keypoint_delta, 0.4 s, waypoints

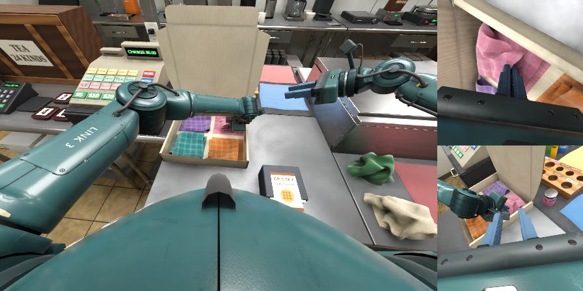R 233 263 424, -73 48 49, 55 0 83, 30. L 60 466 490, -16 83 54, 0 54 -84, 2. Base. Head 0 52. Camera 498, 0 79 62, 100 0 0

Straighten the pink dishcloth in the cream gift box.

R500500500 L481500497508498506509503498 B500500500 E499500
